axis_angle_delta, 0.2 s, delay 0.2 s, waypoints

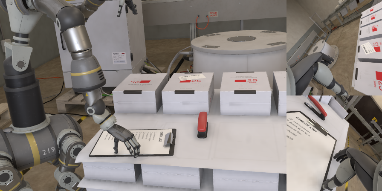R 217 -642 620, -1 0 -100, 63 -78 -1, 70, tips 13 -2 104, 18 81 105, 3 80 105, -11 81 102, -23 80 90. L 591 -95 1047, 0 0 -100, -100 0 0, 81, tips 13 10 103, 18 -89 104, 3 -89 105, -11 -90 102, -24 -88 86. Camera -294 -1655 1222, 48 81 -33, 84 -54 -9

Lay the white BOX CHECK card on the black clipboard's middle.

right position: 0.5 0.2 4.6; rotation: 0.03 -0.05 1.00 5.2; gripper: 6.9; thumb: -0.1 0.1 0.0; index: 0.0 0.0 0.0; ring: 0.0 -0.1 0.0; little: 0.0 0.1 -0.1
left position: -0.1 0.0 0.0; rotation: -0.62 -0.72 0.29 0.1
